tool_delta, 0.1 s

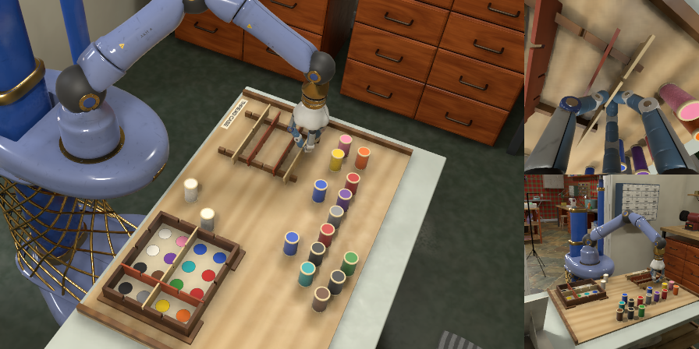R 180 1126 1096, 0 100 0, 90 0 -43, 5, tips 0 -13 147, 9 5 147, -7 5 147. Base. Camera 1172, 4 75 66, 100 -6 0

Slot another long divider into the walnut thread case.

R500500500500500500501t500521488i476486482m523486481 B500500500
